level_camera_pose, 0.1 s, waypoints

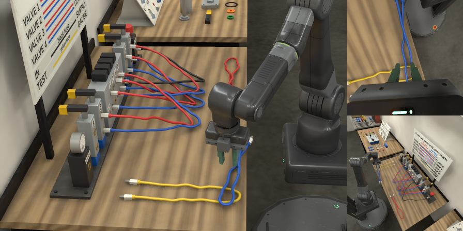R 108 938 1202, 5 99 14, 93 0 -36, 27. Base. Camera 1025, -3 54 84, 100 5 0
R527734550505599514593500464027 B500500500

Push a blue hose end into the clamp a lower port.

R529730569507597524597500475027
